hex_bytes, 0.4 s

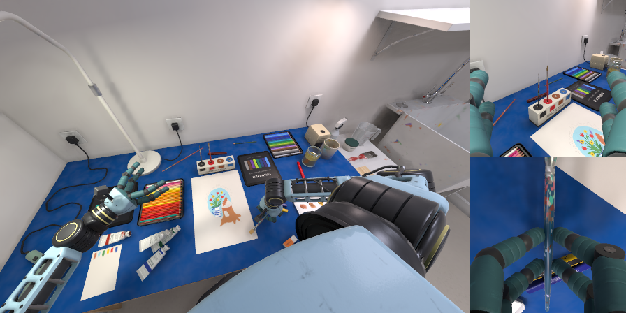R 148 679 265, 7 100 7, -70 0 72, 5, tips 19 -10 131, 19 12 131, -19 11 131, -19 -10 131. L -285 445 295, 55 0 83, 83 0 -55, 112, tips 19 66 131, 19 -66 131, -19 -66 131, -19 66 131. Base. Head -34 49. Camera 720, 0 75 66, 100 0 0

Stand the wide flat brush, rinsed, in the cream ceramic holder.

78680D7BF7F17CB7A9FFF800800800800800800800800800800800800800800800800800800000800800800800800800800800800800800800800800800800800
